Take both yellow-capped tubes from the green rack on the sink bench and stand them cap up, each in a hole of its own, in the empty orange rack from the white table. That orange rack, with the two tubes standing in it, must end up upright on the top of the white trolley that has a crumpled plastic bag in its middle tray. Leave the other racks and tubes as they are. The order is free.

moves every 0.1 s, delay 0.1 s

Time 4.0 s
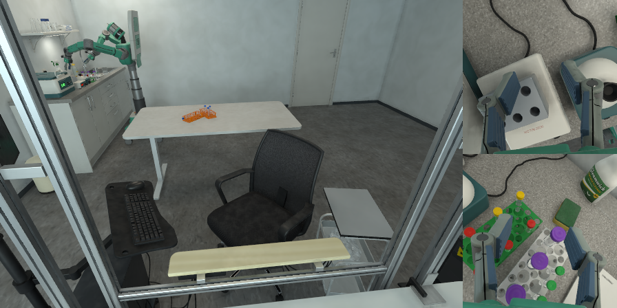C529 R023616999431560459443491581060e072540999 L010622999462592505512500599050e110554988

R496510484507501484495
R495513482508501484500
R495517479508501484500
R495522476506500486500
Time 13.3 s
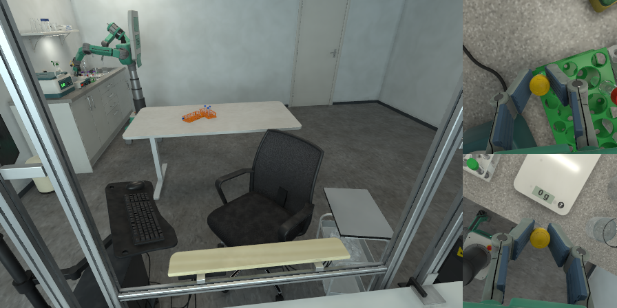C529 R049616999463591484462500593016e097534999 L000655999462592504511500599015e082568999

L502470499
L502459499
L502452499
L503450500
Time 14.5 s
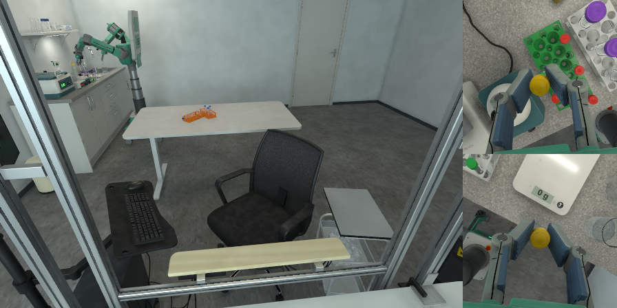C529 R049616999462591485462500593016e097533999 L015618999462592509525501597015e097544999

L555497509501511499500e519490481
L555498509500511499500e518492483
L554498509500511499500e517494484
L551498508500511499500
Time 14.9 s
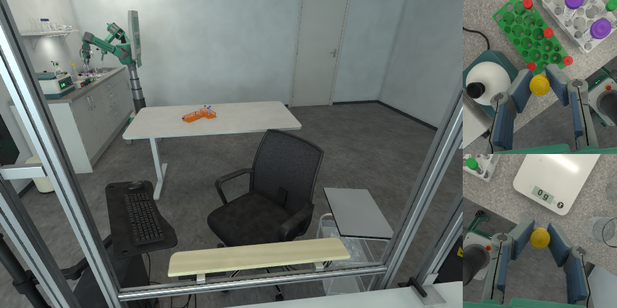C529 R049616999462591485462500593016e097533999 L038617999464592516541500591015e106538999

L545498507500510499500
L534499505500507499500
L521499503500504499500
L509499501
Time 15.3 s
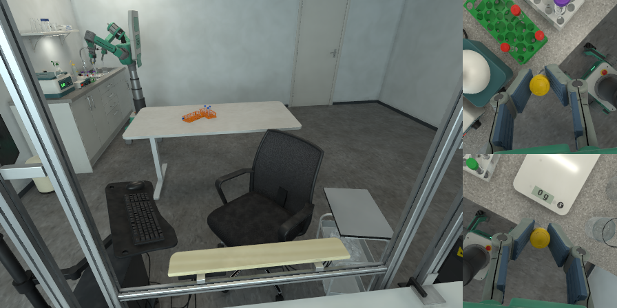C529 R049616999462591485462499593016e097534999 L058616999467592520553501585015e113535998

L503499500
L501499500
hold
hold
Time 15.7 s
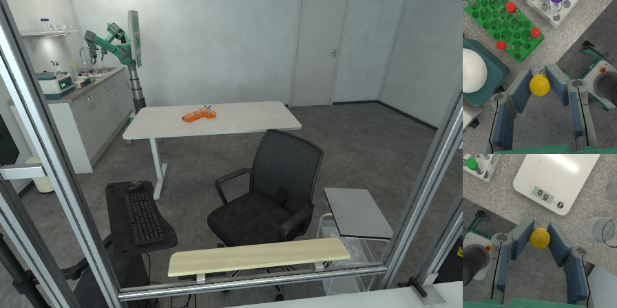C529 R049616999462591485462499593016e097534999 L059616999468592520554500584015e114535998

hold
L501499500
hold
L501499500
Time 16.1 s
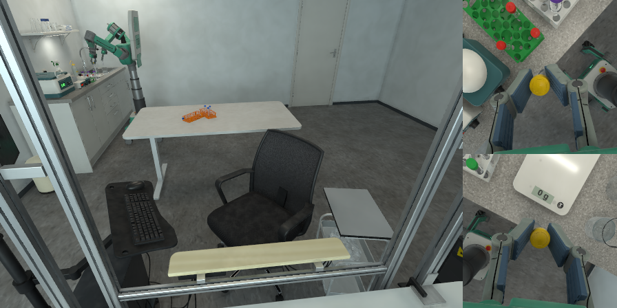C529 R049616999462591485462499593016e097533999 L059616999468592520554500584015e114535998

hold
hold
B500501501
B498504504
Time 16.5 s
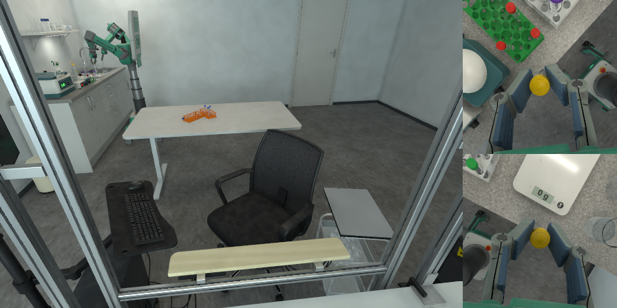C529 R049616999462591485462499593016e097533999 L059616999468592520554500584015e113535998

B494509508
R502498497500500500500 B491515512
B487521517
R503497495 B484526523
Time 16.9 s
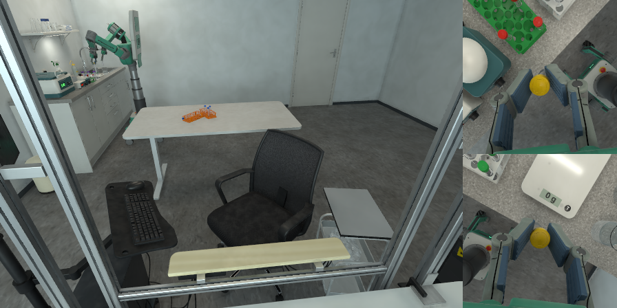C529 R050617999463591483460500592016e097533999 L063616999467593519552501586015e119535994

B481530527
B478534531
B474538535
B472542539
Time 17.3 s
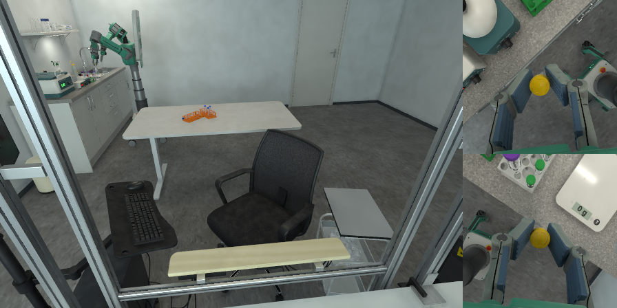C529 R057616999464591481453500588016e097533999 L076617999466592517545500589015e140535978

B469545542
B466549546
B464552549
B463555551
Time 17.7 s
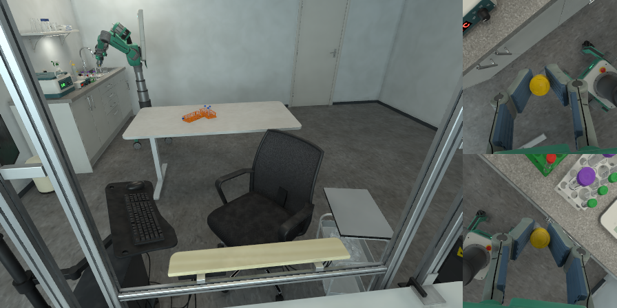C529 R072617999467591477443500582016e101533999 L101617999464592513534500594015e173535960

B462557552
B460559554
B459560556
B458561557
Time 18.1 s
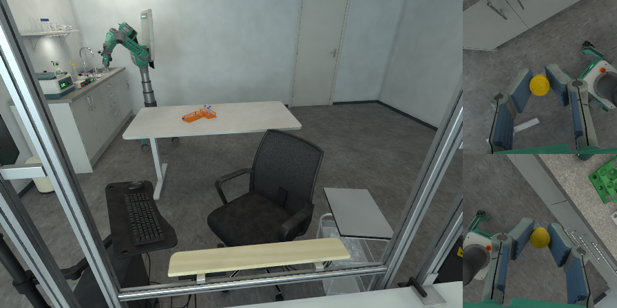C529 R099616999471592471429500570016e111533999 L142617993462592506516500599015e218535942

B458561556
B458561556
B459560556
B459559556
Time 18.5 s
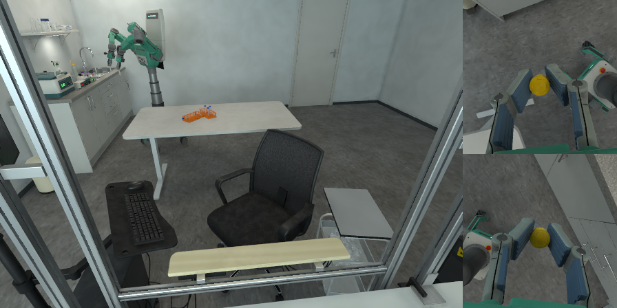C529 R128616999476591468419500559016e126534999 L181616970462592501501500600015e270535930

B460558554
B462556552
B463554550
B465551547
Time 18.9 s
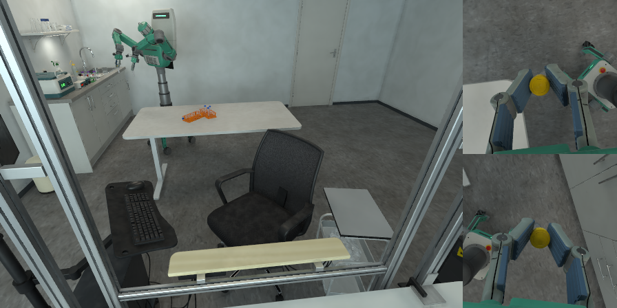C529 R168616999482591464410499543016e146534999 L232616951462592494483500599015e321535928

B467548545
B470545542
B473542538
B476537534
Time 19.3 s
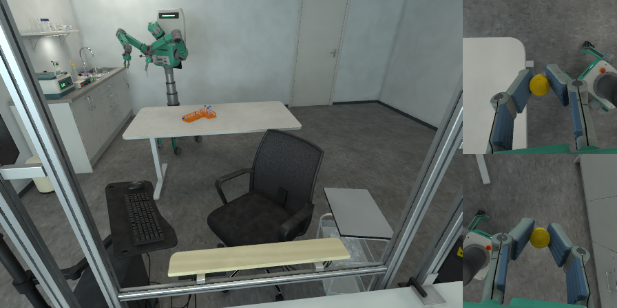C529 R200616989487591462405499531016e166534999 L271616943463592489470500596015e362535932

B478533530
B481528526
B485523521
B489518516
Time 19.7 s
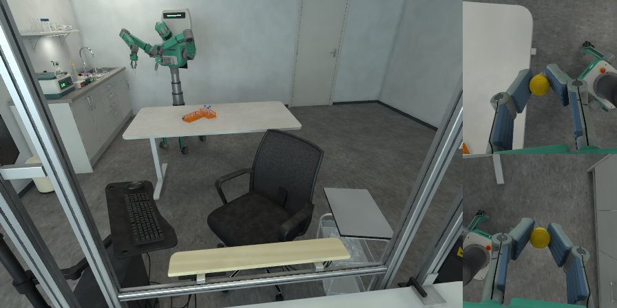C529 R220616981490591461403499524016e182534999 L294616941464592486463500593015e390535939

B492513512
B495508507
B499504503
B504505505
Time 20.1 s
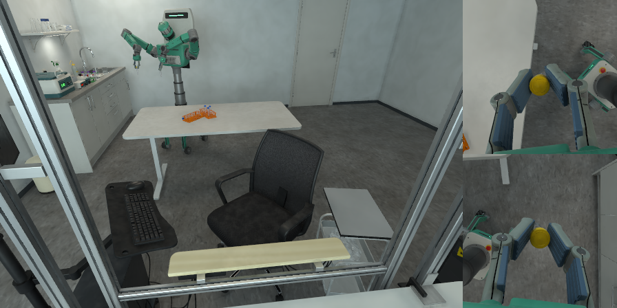C529 R230616978491591460402499520016e188534999 L305616941465592484460500591015e401535942

B510511512
B517520520
B523528527
B528535534
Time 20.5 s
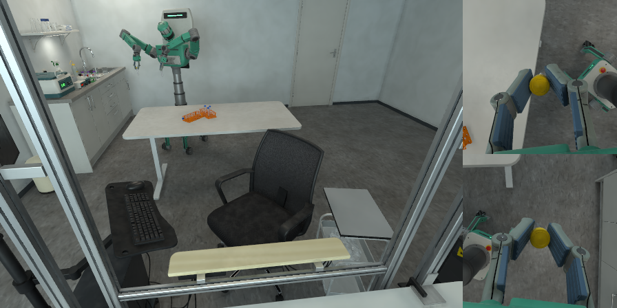C529 R234617968494591459401501515016e190534999 L311616934467593482455501590015e408535939

B533541540
L506499499500501501500 B537545545
B539548548
B541550551
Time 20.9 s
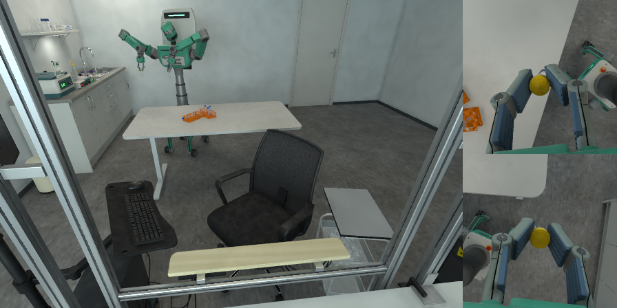C529 R254616940498591460400500505016e202533999 L335616914468592479447500585015e433536930

B543552553
B543553554
B542553554
B540551551
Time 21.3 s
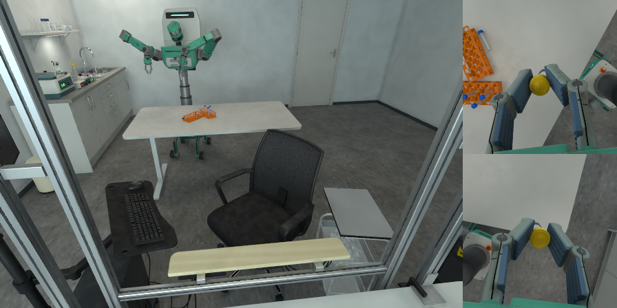C529 R285616904504591460401500489016e221533972 L368616891471592475434500575015e463535922

B539549548
B535544544
B531539539
B526532533
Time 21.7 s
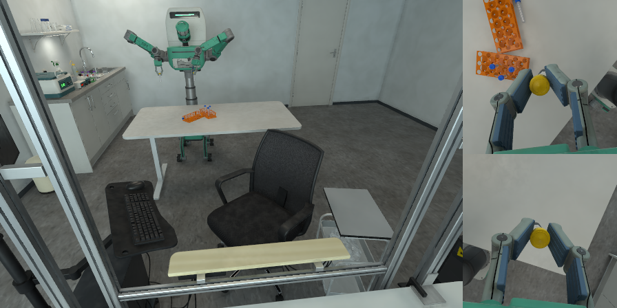C529 R320616875510592461403500475016e246533934 L404617874475592471424500565015e492535919

B521525526
B515517519
B509510511
hold
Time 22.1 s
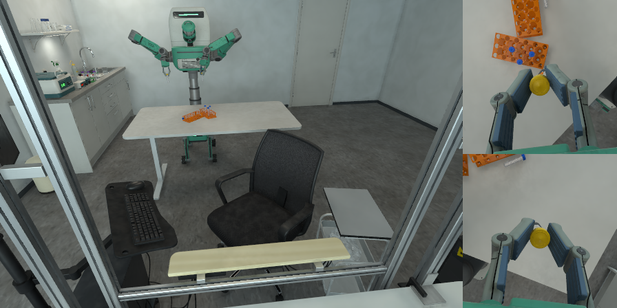C529 R342616862513592462406499467016e261534914 L426617868477592469419500559015e508535919

hold
hold
hold
hold
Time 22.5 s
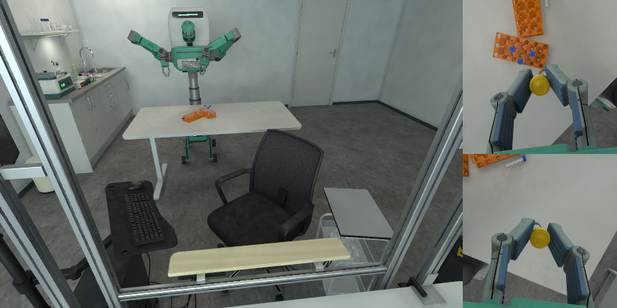C529 R342616861514591462406500466016e262534913 L425616868478592468419500558015e508535919

hold
hold
hold
hold
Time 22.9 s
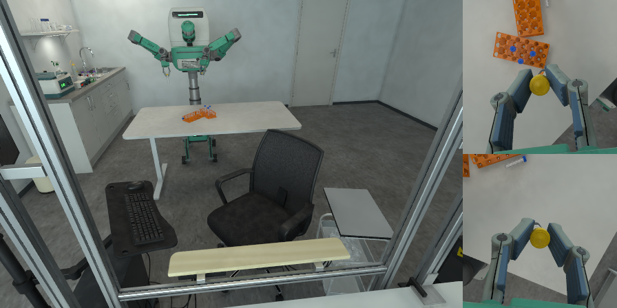C529 R342616861513591462406500466016e263534912 L426616868478592469419500558015e509535919

hold
R507505494 L506506496
R514513487500499500500 L513515491500501500500
R523521479 L521524484
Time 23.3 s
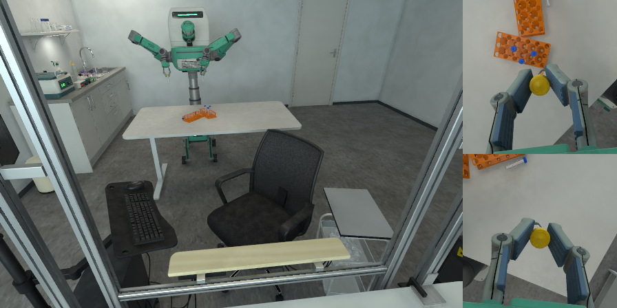C529 R344618859514591462406500466016e265534911 L427618867478592468419500558015e510536919

R528525473500498500500 L525530480500501500500
R531527470500498500500 L528533479499502500500
R532528470500498500500 L529534479499502500500e513528492
R532528471499498500500 L529534479500502500500e512529492
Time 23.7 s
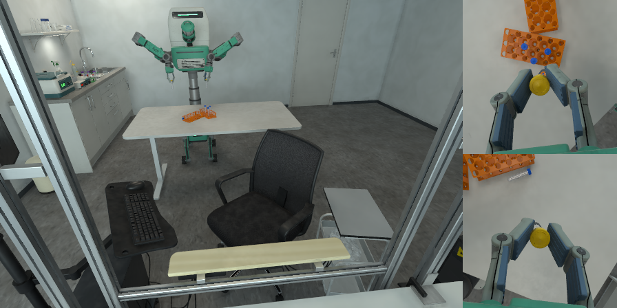C529 R355630847514592463407500464016e278537898 L438632857477592469420500560015e514544916

R531528471499498499500 L528534479500502500500e509527492
R530529470500498499500 L526532480499502499500e506525492
R530529469500498500500 L522528482
R530529470499498500500 L517521487
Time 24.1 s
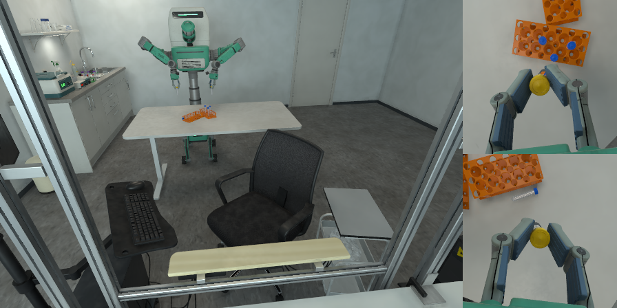C529 R367641835515592464408500461016e294546885 L448645849476593470422500563015e519555913

R530528470499498499500 L511513492
R529528470499498499500 L505505497
R529528470500498499500 L500499499500501500500
R527526471500498499500
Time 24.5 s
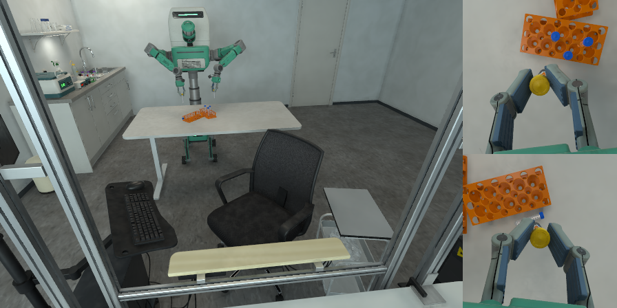C529 R380655821515592465409500459016e309560877 L454653844477592470422501563015e520560912

R525524474499498500500 L498498502
R519518481
R512511488
R504503494
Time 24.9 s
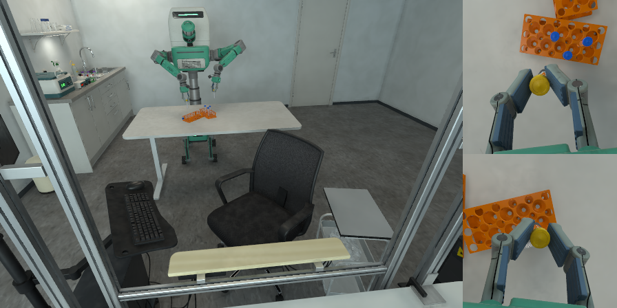C529 R391666810516593466410500457016e322575873 L454653844476592470423501563015e520560912

hold
R498498501 L498498501
hold
hold
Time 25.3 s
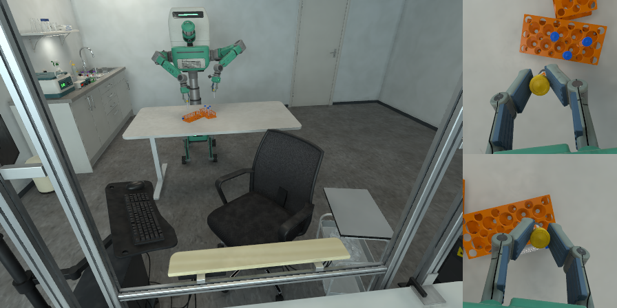C529 R393667808516592465410500457016e324577873 L454653844476592470423501563015e520560912

hold
R498498501 L498498501
R497498501
hold
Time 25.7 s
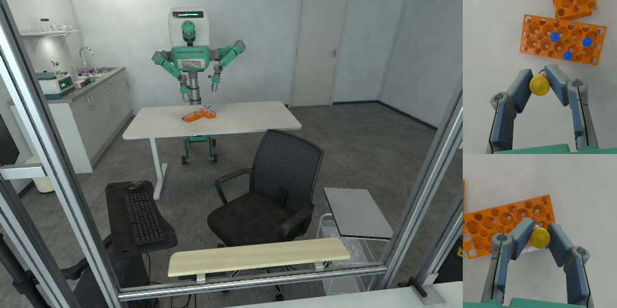C529 R393667808516592465410500457016e323577873 L454652844476592470423501563015e520560912

hold
hold
R500510501500499499500
R502521502
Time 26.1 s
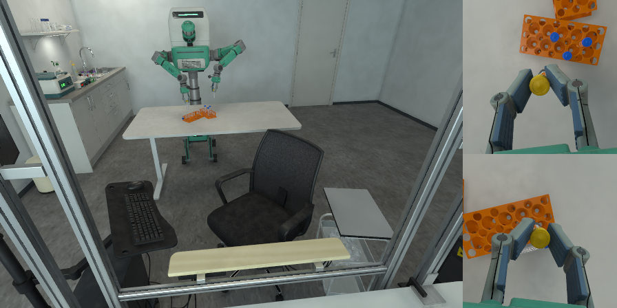C529 R392667808516592465410500457016e323577873 L454652844476592470423501563015e519560912

R502527502
R502526501
R501522502
R499517502500500500500 L498498502
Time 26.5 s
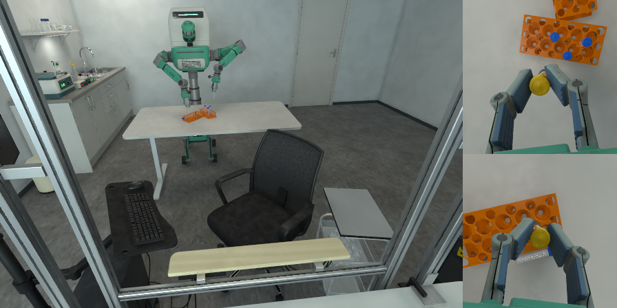C529 R394680808517592466410500456016e326585873 L454653844476592470423501563015e519560912

R499513502
R499512502
R499515502
R499518501
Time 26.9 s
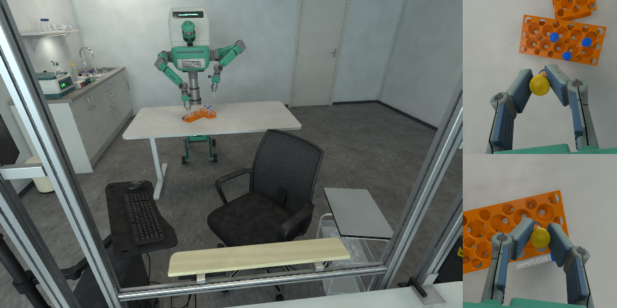C529 R394686808517593466410500456016e328591873 L453652844476592470423501563015e519560912

R499518501
R498515501
R498508502
hold
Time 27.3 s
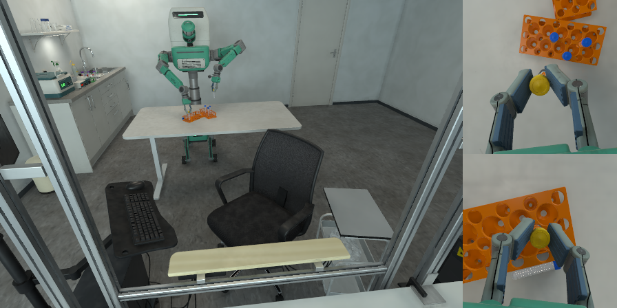C529 R394694808517593466410500456016e330597874 L453652844476592470423501563015e519560912

hold
hold
hold
R499499502500500500528
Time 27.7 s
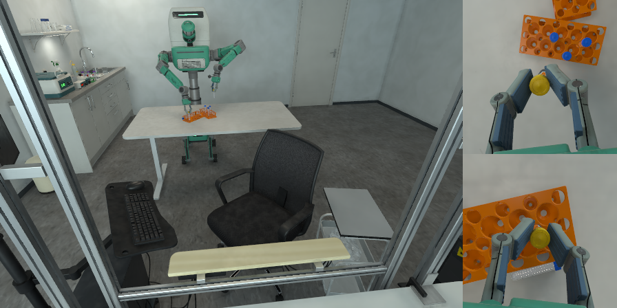C529 R394694808517593466410500456016e330598874 L453652844476592470423501563015e519560912

hold
hold
hold
hold
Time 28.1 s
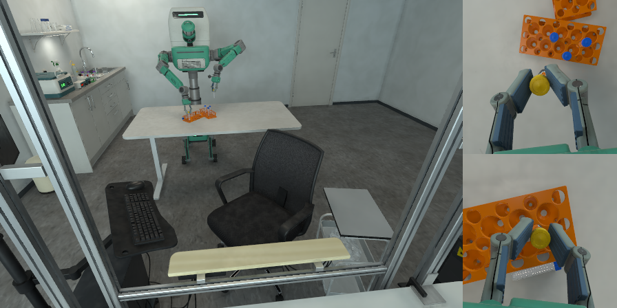C529 R394695808517593466410500456027e330598874 L453652844476592470423501563015e519560912

hold
R499491501
R499480502
R498468503
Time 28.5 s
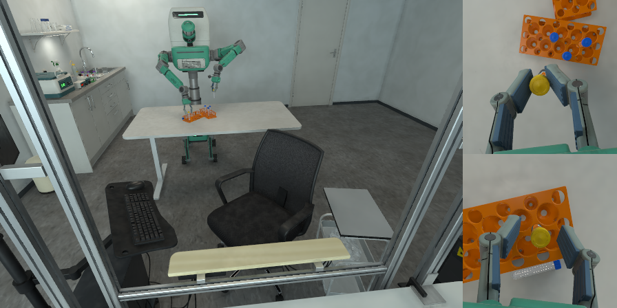C529 R394693808517593466410500456044e330597874 L453653844476592470423501563015e519560912

R496458504
R491454508
R486455513500501500500
R479459519501502500500 L493500499
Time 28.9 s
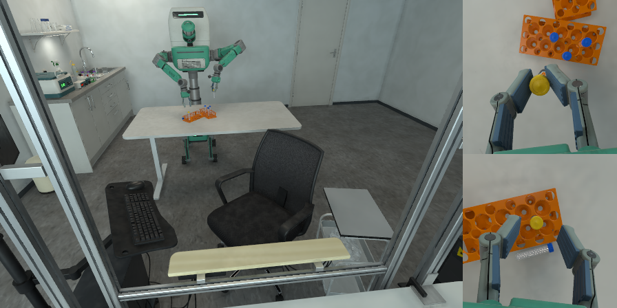C529 R392676810517592466410500456044e324584873 L454652844476592470423500563015e519560912

R473462525502503500500 L483503494
R469465528502503501500 L472507489e477507478
R466466529502504501500e471463511 L461510484e468511471
R466466530502504501500 L455512481e461513469
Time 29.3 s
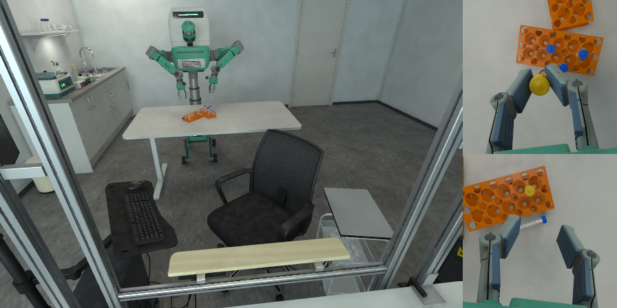C529 R382662819516593466409500459044e311566875 L447654841476593471423500563015e514561907

R466466530502504501500 L452513480e458515470
R467466530502503501500 L452513480e456517472
R467466530502503500500 L452513480e455519475
R467467530502504501500 L454513480e456521479
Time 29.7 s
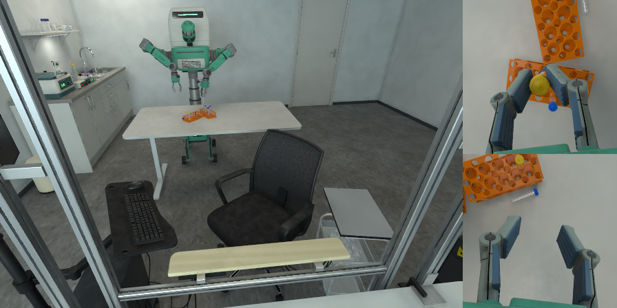C529 R367645833513593467407500464044e297550882 L425661831477593471423500564015e496566894

R467467531502504501500 L456512481e457523482
R467466531502504501500 L463509485e464520487
R467465530502504501500 L474506489498500500500e474518491
R469466529502503501500 L486502494
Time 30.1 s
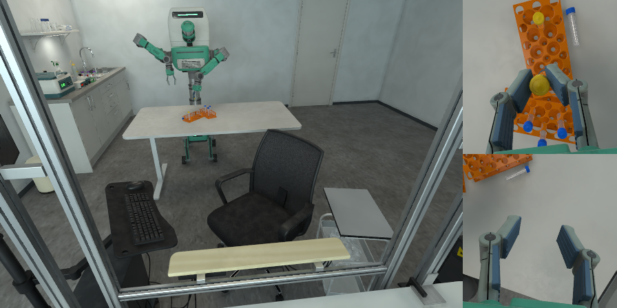C529 R353632846511594468405501470044e282540894 L407667824477593471423501564015e479574887

R472468528502503501500 L496500499
R477474524502503501500
R484481517 L502498501
R491488510501501501500
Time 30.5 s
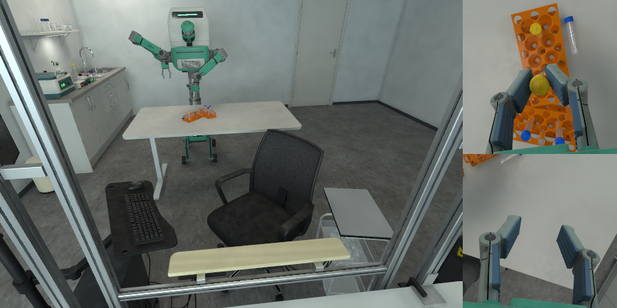C529 R341620857510595469404501473044e268535907 L404668823477592469423501564015e475576886

R496494504501501501500
R500498501
hold
hold
